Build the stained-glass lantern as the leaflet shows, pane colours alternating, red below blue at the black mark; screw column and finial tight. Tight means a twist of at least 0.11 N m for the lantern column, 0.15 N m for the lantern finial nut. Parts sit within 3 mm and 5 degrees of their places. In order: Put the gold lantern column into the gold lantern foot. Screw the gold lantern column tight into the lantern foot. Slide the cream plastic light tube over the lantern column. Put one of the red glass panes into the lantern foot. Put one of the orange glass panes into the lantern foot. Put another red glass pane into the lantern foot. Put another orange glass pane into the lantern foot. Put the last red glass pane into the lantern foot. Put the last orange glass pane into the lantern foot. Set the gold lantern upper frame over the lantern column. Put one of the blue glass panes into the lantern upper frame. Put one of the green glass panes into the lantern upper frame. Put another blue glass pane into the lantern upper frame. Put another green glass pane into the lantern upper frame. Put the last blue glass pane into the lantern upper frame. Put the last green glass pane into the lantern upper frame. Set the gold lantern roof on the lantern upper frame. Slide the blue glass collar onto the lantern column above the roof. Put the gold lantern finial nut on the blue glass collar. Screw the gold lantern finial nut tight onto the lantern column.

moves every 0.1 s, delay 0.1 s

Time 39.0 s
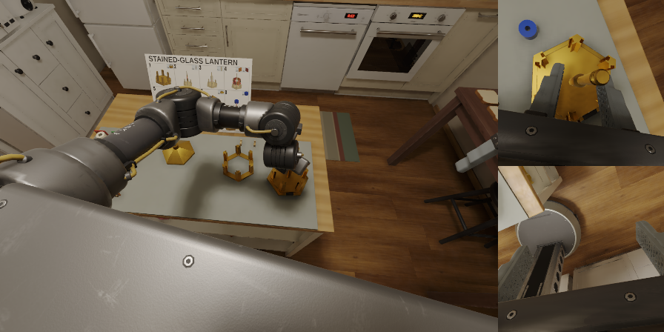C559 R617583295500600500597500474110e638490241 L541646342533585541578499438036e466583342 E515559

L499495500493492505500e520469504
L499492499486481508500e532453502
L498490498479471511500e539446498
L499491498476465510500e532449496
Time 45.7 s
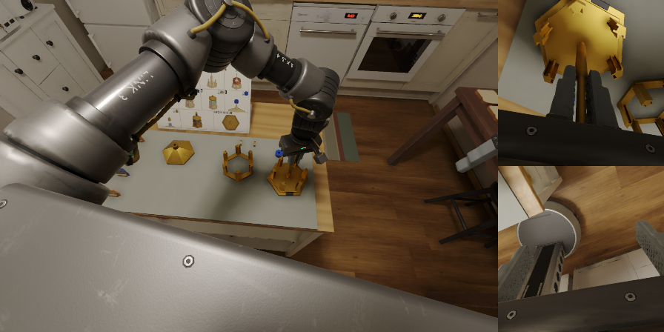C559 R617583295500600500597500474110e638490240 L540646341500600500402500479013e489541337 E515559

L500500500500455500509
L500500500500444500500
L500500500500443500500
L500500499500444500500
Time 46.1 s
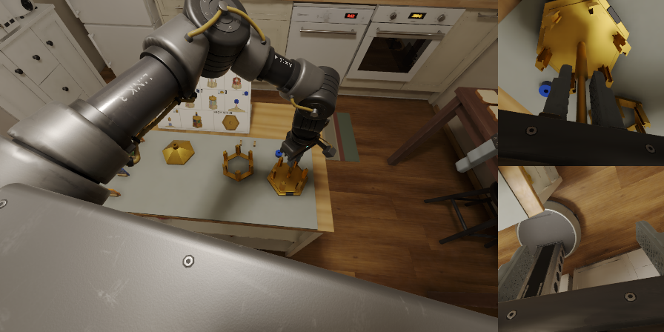C559 R617583295500600500597500474110e638490240 L541646341500600500431500427022e487547339 E515559

L500500500500443500500
L500500500500443500500
L499500500500443500500e496511502
L499500500500444500500e498504501
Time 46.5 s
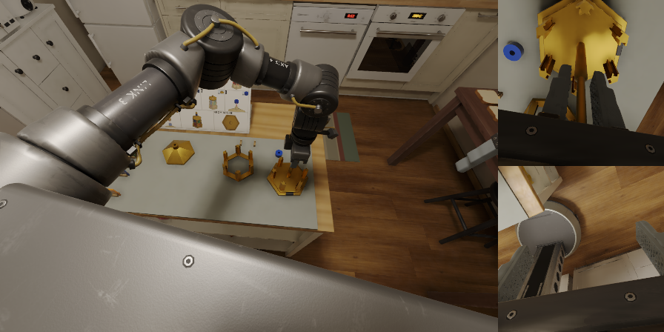C559 R617583295500600500597500474110e638490240 L541646341500600500506500400022e485553340 E515559

L500500500500444500500e501499500
L500499500501444500500e501499500
L500499499501444500500e499501500
L500500499500444500500e501499500
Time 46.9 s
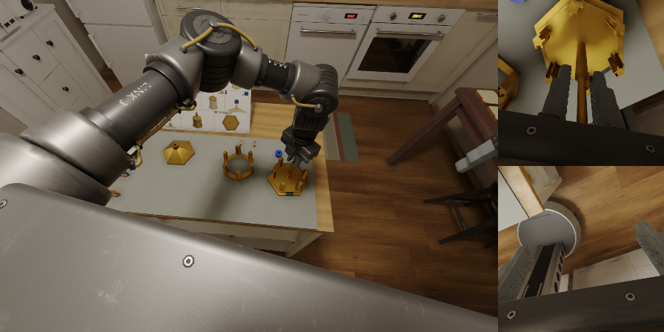C559 R617583295500600500597500474110e638490240 L540646341500600500576500435022e485553340 E515559

L500500500500443500500e500499499
L500500501500444500500e500498499
L500500500500444500500e500502500
L500500500500443500500e501501500
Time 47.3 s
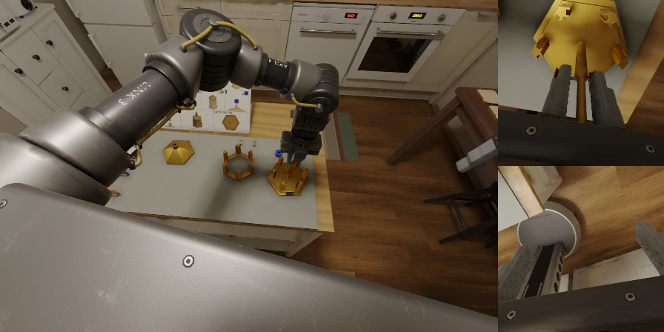C559 R617583295500600500597500474110e638489240 L541646341500600500599500510022e485552340 E515559

L499500499500443500500e500503501
L500499500500443500500e499501500
L500500500500444500500e501501500
L500500500500444500500e501501500
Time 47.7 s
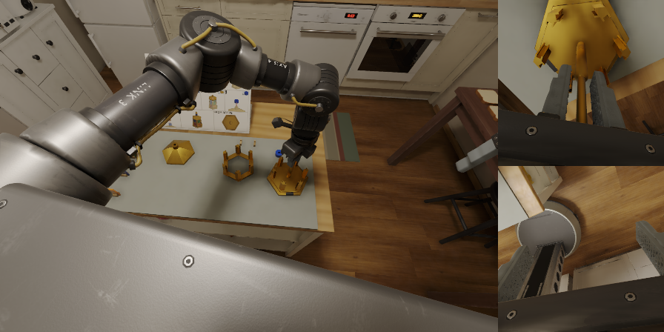C559 R617583295500600500597500474110e638489240 L541646341500600500552500585022e485553340 E515559

L499500500500444500500e501497500
L499500500500443500500e499499500
L500500500500444500500e501500500
L500500499500443500500e501501500
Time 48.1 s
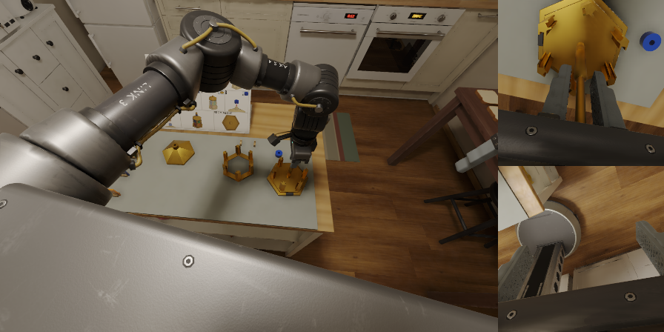C559 R617583295500600500597500474110e638490240 L541646341500600500475500597022e485553340 E515559

L500499500500450500478e501499500
L500500500500487500500
L500500500500528500500
L500500500500550500500e505485498
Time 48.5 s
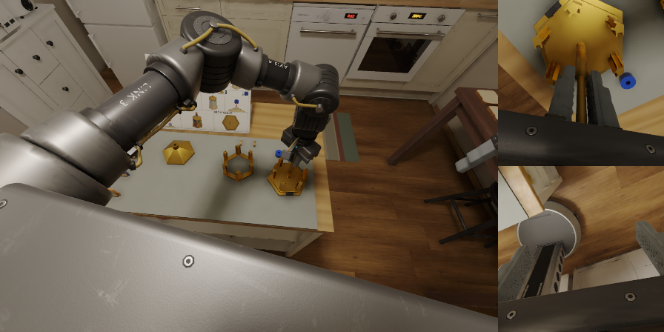C559 R617584295500600500597500474110e638490241 L541646341500600500447500585013e486552340 E515559

L500500500500554500500
L500500500500555500500
L500500500500554500500
L500500500500554500500
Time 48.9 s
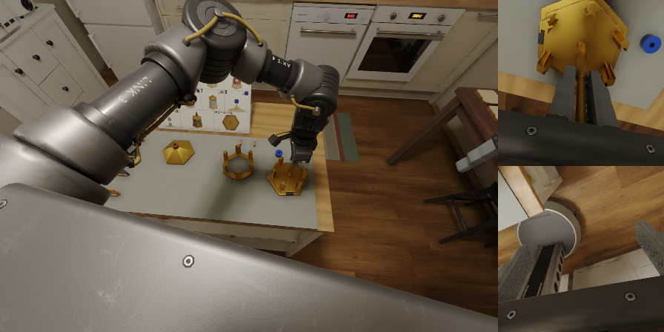C559 R617583295500600500597500474110e638490240 L541646341500600500521500598013e488546339 E515559

L500500500500553500500
L500500500500554500500e503496498
L500500500500554500500e499501501
L500500500500555500500e499501501
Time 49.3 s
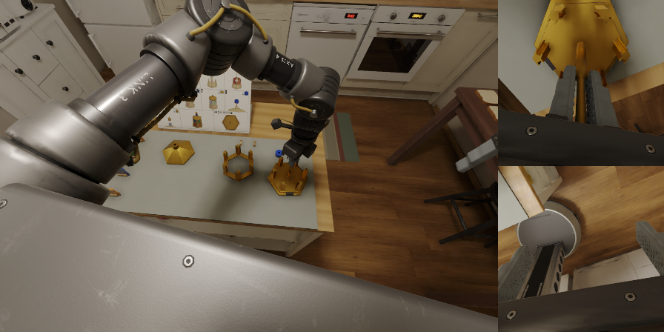C559 R617584295500600500597500474110e638490241 L541647341500600500583500556013e489544338 E515559

L500500500500554500500e499500501
L500500500500554500500e500499500
L500500500500554500500e500500500
L500500500500554500500e499500501
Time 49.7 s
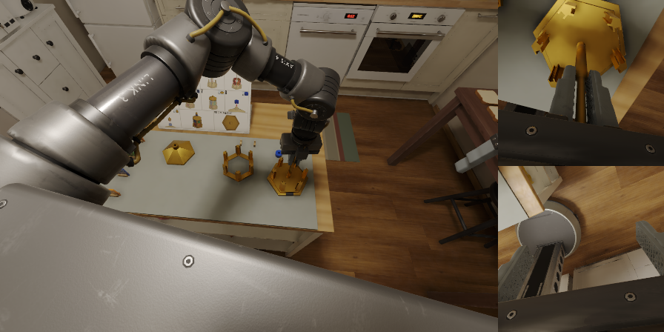C559 R617583295500600500597500474110e638490240 L541646341500600500598500481013e489543338 E515559

L500500500500554499500e498501501
L500500500500554499500e498501501
L500500500500554500500e500499500
L500500500500554500500e500499500
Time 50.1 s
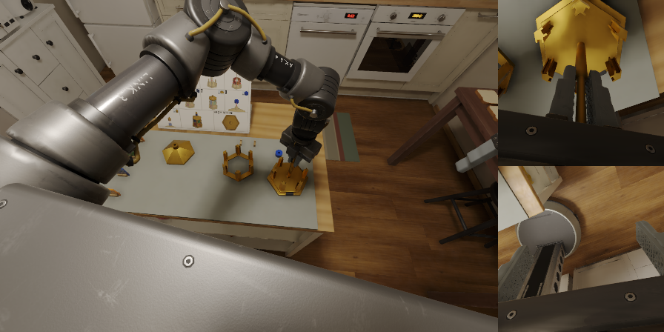C559 R617583295500600500597500474110e638490240 L541646341500600500557500418013e489543338 E515559

L500500500500554500500e500499500
L500500500500555500500e500501500
L500500500500554500500e500502500
L500500500500554500500e499500501
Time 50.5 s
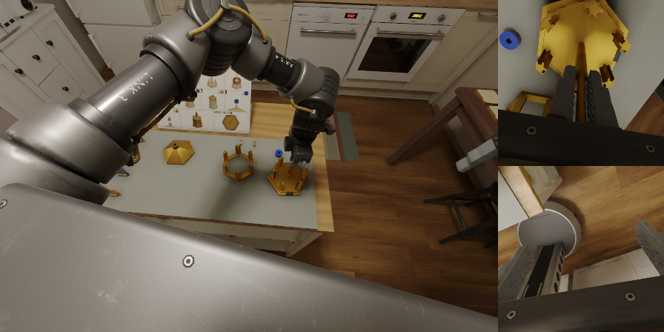C559 R617583295500600500597500474110e638490240 L541646341500600500483500401013e489543338 E515559

L500500500500554500500e500498500
L500500500500555500500e500499500
L500500500500554500500
L500500500500554500500
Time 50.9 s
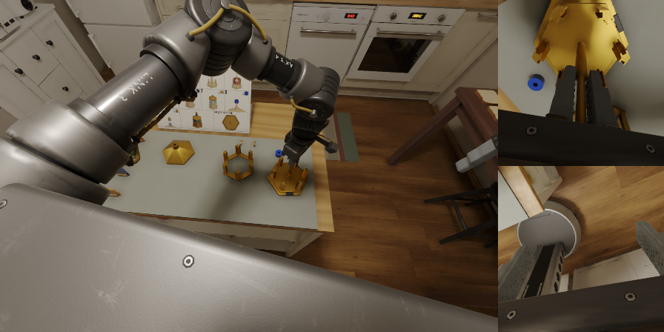C559 R617583295500600500597500474110e638489240 L541646341500600500419500441013e489542338 E515559

L500500500500551500500
L500500500500532500500
L500500500500513500500
hold
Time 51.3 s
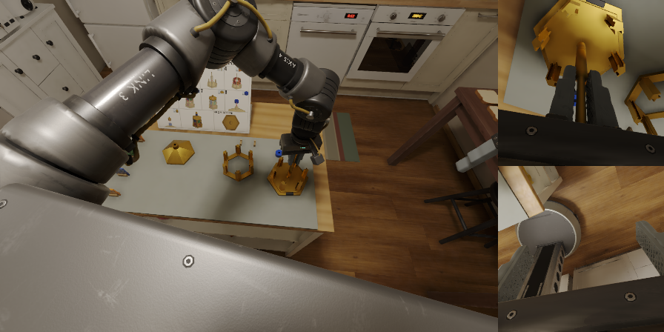C559 R617583295500600500597500474110e638490241 L541646341500600500400500495013e491539337 E515559

hold
hold
L500500500500477500514
L500500500500454500509
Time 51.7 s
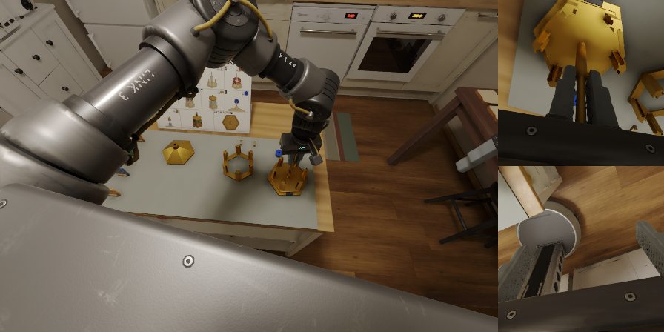C559 R617583295500600500597500474110e638490240 L541646341500600500401500484013e490540337 E515559

L500500500500443500500
L499500500500442500500
L499500500500442500500
L499500500500442500500
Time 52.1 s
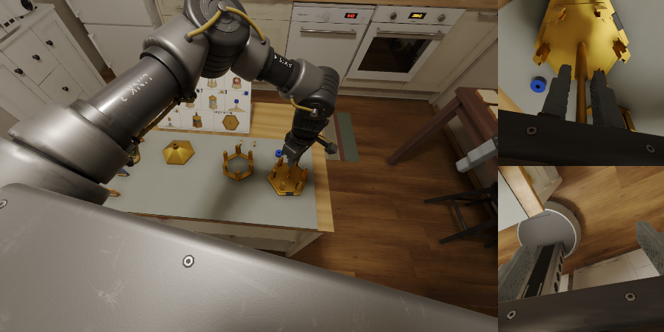C559 R617583295500600500597500474110e638490240 L541646341500600500444500417022e487546339 E515559

L500500500500442500500
L500500500500442500500
L500500500500442500500
L499500500500442500500e497506501
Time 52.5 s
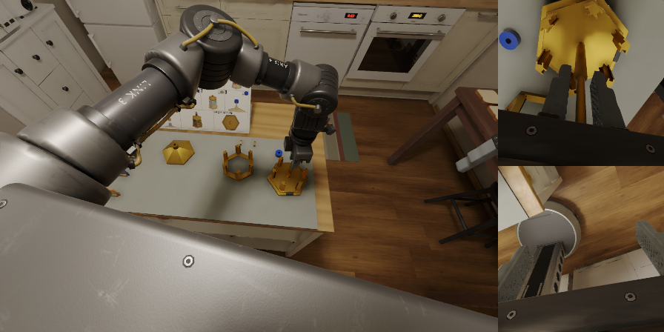C559 R617583295500600500597500474110e638490240 L541646341500600500524500403022e485553340 E515559

L499500500500443500500e502500501
L500500500500442500500e501500500
L501500500500442500500e500499499
L500500500500442500500e501500500
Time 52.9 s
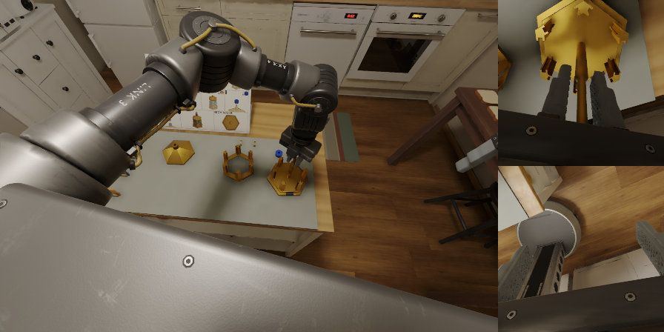C559 R617583295500600500597500474110e638490240 L541647341500600500588500452022e485553341 E515559

L500500500500442500500e501501500
L500500500500441500500e502500500
L499500499500442500500e502501501
L500499499500442500500e502498500
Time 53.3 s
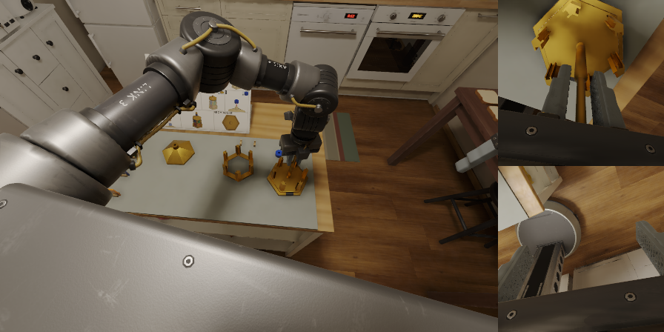C559 R617583295500600500597500474110e638490240 L541646341500600500595500532022e485553340 E515559

L500499500500442500500e501500500
L500500500500442500500e499500499
L499501500500442500500e500501500
L499500500500442500500e499501500
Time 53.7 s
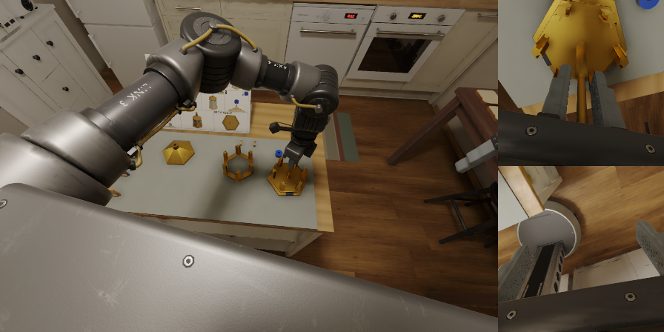C559 R617584295500600500597500474110e638490241 L541647341500600500540500592022e485554340 E515559

L500500500500443500500e501501500
L500499500500442500500e501501500
L500500500500442500500e500499499
L499499500500449500478
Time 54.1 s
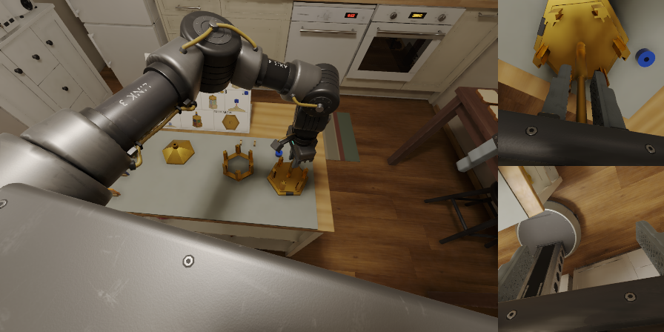C559 R617583295500600500597500474110e638490241 L541647341500600500460499592022e485554340 E515559

L499501499499486500500
L500501500499527500500
L500500500500550500500e505485498
L500499500501554500500
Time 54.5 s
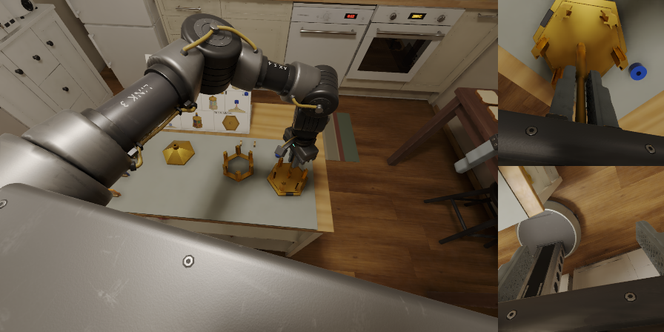C559 R617584295500600500597500474110e638490241 L541647341500600500476500597013e486552340 E515559

L500499500500554500500
L500499500500554500500
L500499500500554500500e505483497
L500499500500554500500
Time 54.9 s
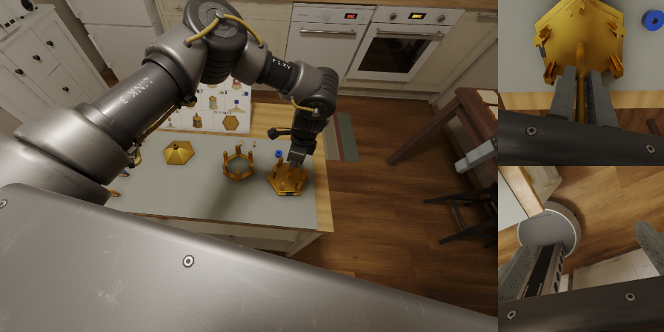C559 R617583295500600500597500474110e638490240 L541647341500600500551500586013e488546339 E515559

L500499500500554500500e503492498
L500499500500554500500e499500501
L500499500500554500500
L500499500500554499500e501499499
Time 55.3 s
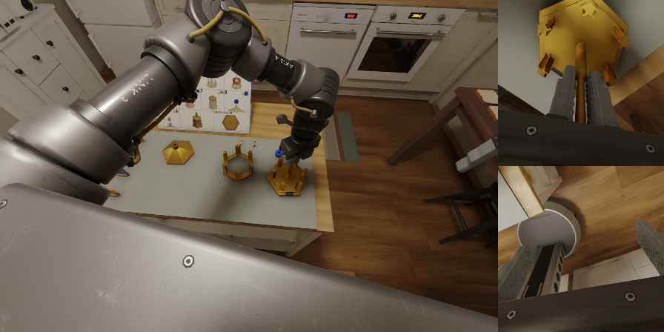C559 R617583295500600500597500474110e638490240 L540647341500600500597500526013e489543338 E515559

L500499499500554499500e498503501
L500499499500554500500e497501502
L500499500500554500500e500500500
L499499500500555500500e500498500
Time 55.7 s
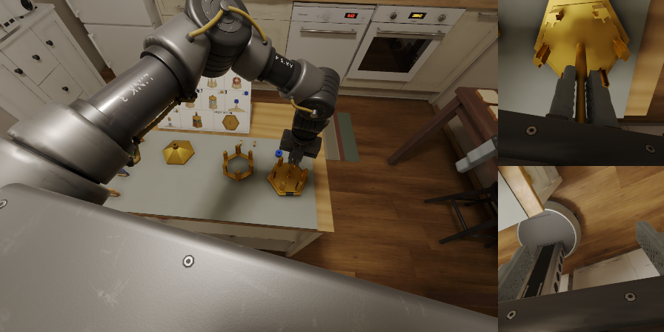C559 R617583295500600500597500474110e638490240 L541647341500600500582500443013e488544338 E515559

L499499499500554500500e500497500
L499499499500554500500e500498500
L499499500500554500500e497501502
L499499500500554500500
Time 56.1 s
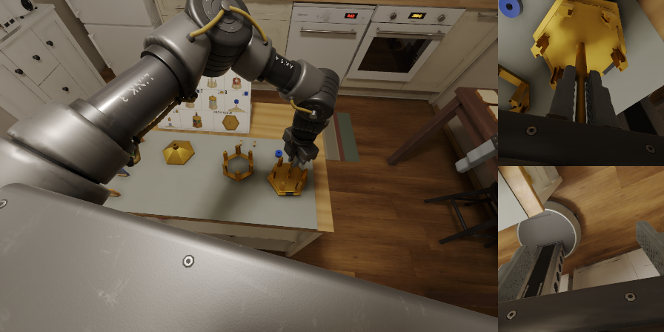C559 R617584295500600500597500474110e638490240 L540647341500600500528500404013e488544338 E515559

L499499500500554500500e500499500
L499499500500554500500e500500500
L499499500500554500500e498500501
L499499500500554500500e498503501
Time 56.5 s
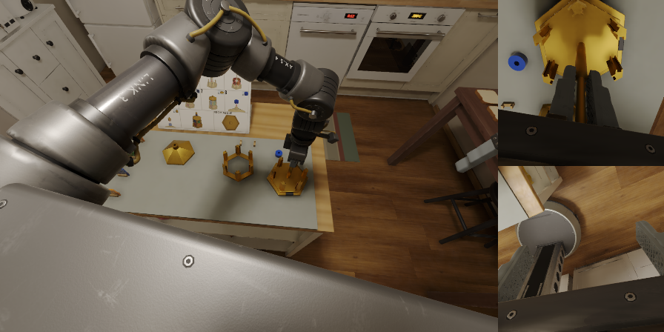C559 R617583295500600500597500474110e638490240 L541647341500600500453500412013e488543338 E515559

L499499500500555500500
L499499500500554500500e503498498
L499499500500554500500
L499499500500550500500
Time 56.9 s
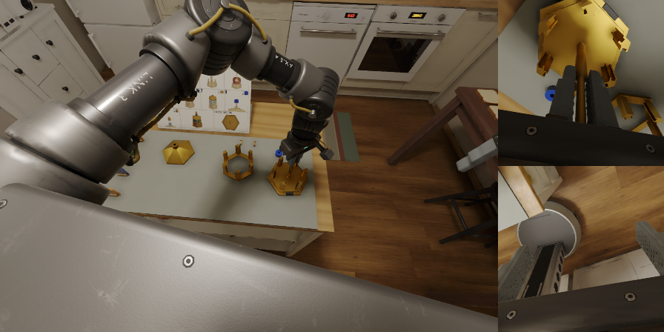C559 R617583295500600500597500474110e638490241 L541647341500600500405500470013e489543338 E515559

L500499500500533500500
hold
hold
L499499500500500500500
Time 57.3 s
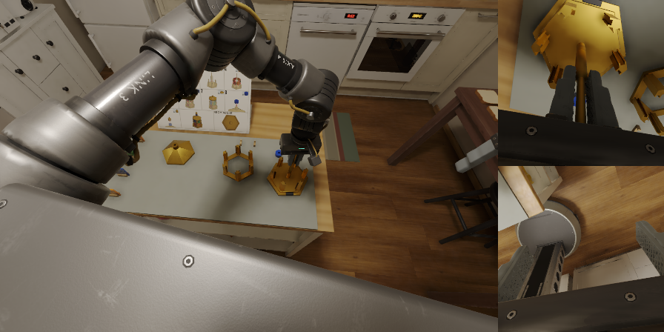C559 R617584295500600500597500474110e638490240 L541647341500600499400500498013e490540337 E515559

hold
L500499500500489501514
L500499500500468501509
L500499500500452500500
L499500500500447500500
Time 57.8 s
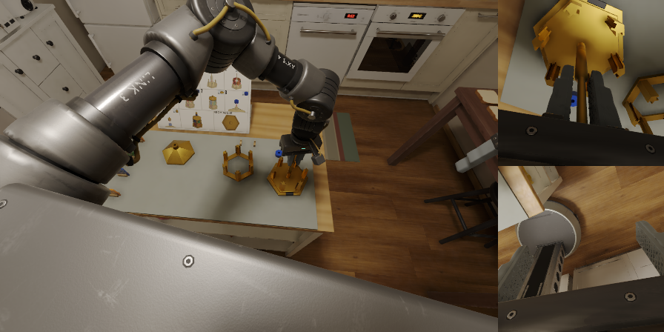C559 R617584295500600500597500474110e638490241 L541647341500600500405500470027e489543338 E515559

L499501500500446500500
L500501500500446500500
L500500500500446500500
L500500500500446500500
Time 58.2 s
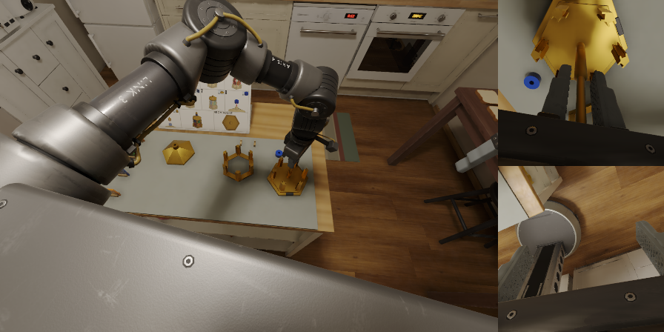C559 R617583295500600500597500474110e638490240 L541647341500600499453500412022e486550340 E515559

L500500499500446500500
L499500500500447500500e498509502
L499500500500447501500e501505500
L500500500500446501500e503500499
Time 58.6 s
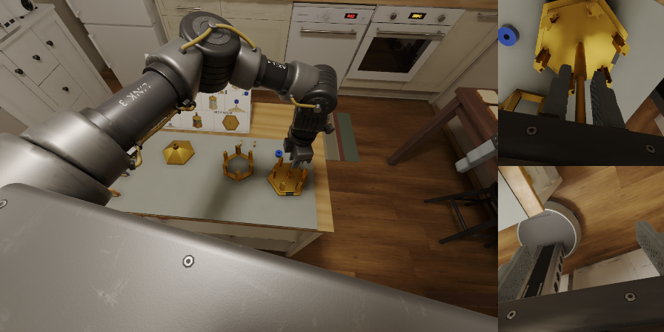C559 R617583295500600500597500474110e638490240 L540647341500600500536500407022e485554340 E515559

L501500499500445500500e503498500
L500499500501445500500e501498500
L499500500500446500500e500501501
L499500500500446500500e499501500
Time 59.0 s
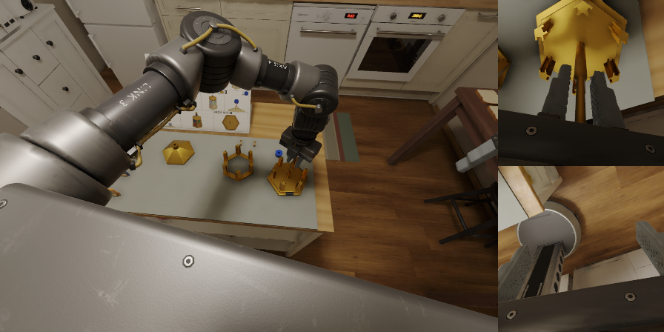C559 R617583295500600500597500474110e638490241 L540647341500600500592500460022e485553340 E515559

L500500500500446500500e502500500
L500499500500446500500e500499500
L500500500500447500500e501499500
L500499500500446500500e501497500
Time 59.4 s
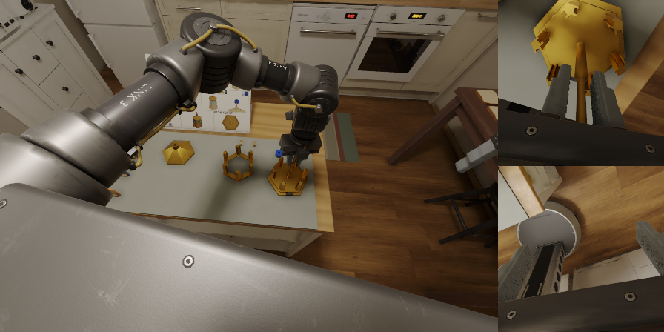C559 R617583295500600500597500474110e638490240 L540647341500600500594500535022e485553340 E515559

L500500500500446500500e501501500
L500500500500446500500e500502500
L500500500500445500500e500502500
L499500500500446500500e500498500
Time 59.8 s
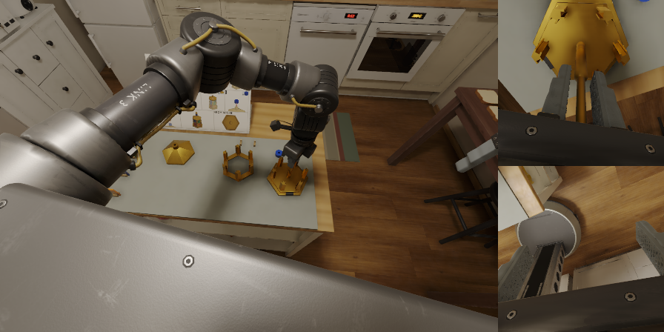C559 R617583295500600500597500474110e638490240 L541647341500600500551500586022e485554340 E515559

L499500500500446500500e499499500
L500500500500446500500e502499500
L500500499500446500500
L500499500500447500500e501499500
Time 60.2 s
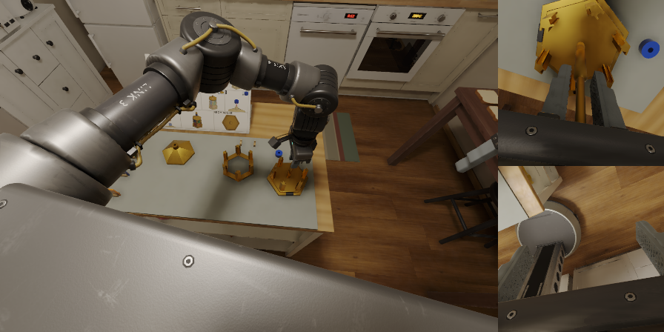C559 R617583295500600500597500474110e638490240 L541647341500600500467500594022e485554340 E515559

L499500500500469500478
L500500500500510500500
L500500499500541500500
L500499500500553500500e505485499
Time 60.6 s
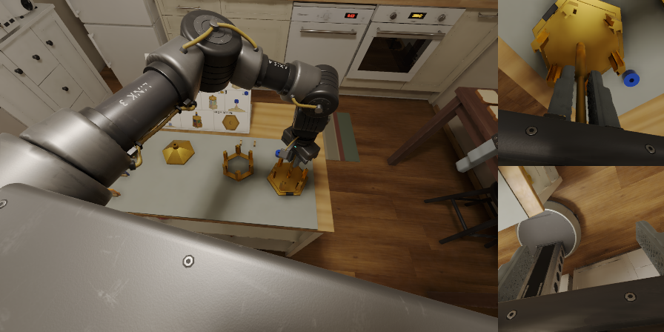C559 R617583295500600500597500474110e638489240 L541647341500600500458500591013e486551340 E515559

L500499500500554500500
L500499500500555500500
L500499500500554500500e506483496
L500499500500554500500e506488496
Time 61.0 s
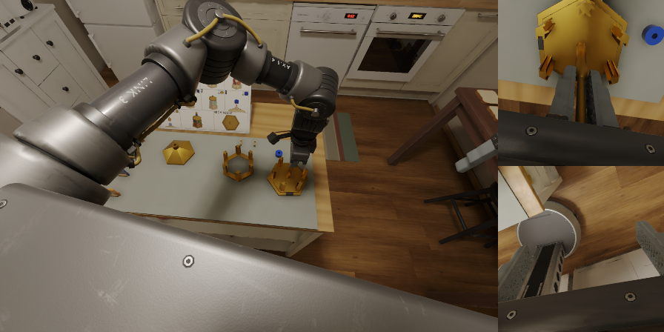C559 R617583295500600500597500474110e638490240 L541647341500600500534500594013e488545339 E515559

L500499500501554500500e503493498
L500499500500554500500e500499500
L500499500500554500500e499501501
L500499500500554500500e500501500
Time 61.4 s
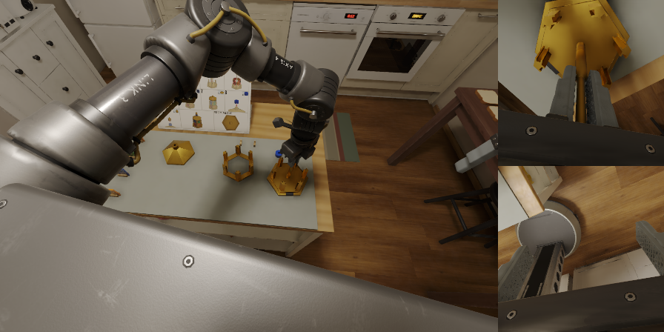C559 R617583295500600500597500474110e638489240 L540647341500600500590500544013e488544338 E515559

L500499500500553500500e500499500
L500499500500554500500e500499500
L500499500500554500500e500499500
L500499500500555500500e499500501
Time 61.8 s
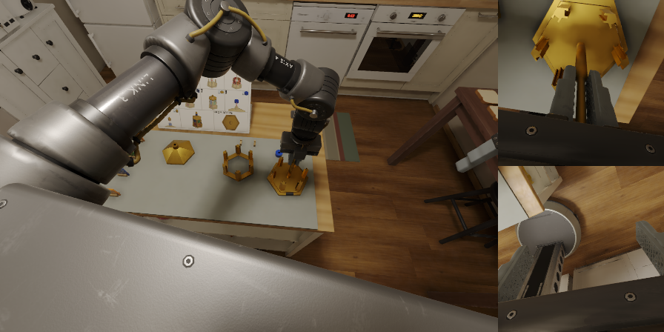C559 R617583295500600500597500474110e638490240 L541647341500600500595500468013e489544338 E515559

L499499499500554500500e499499501
L499499500500554500500e500498500
L500499500500553500500e500498500
L499499500500554500500e501498499
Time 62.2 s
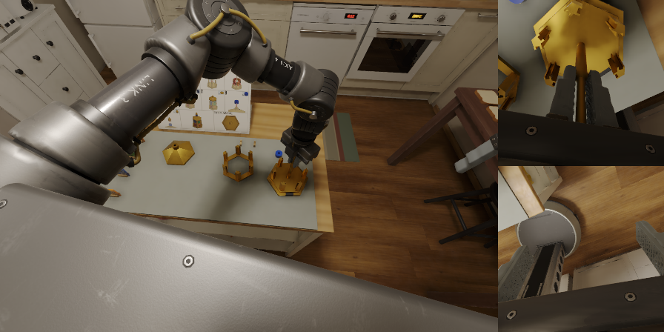C559 R617584295500600500597500474110e638490240 L541647341500600500546500411013e489544338 E515559

L499499500500555500500e500498500
L499499500500554500500e497502502
L499499500500554500500
L499499500500554500500e500498500
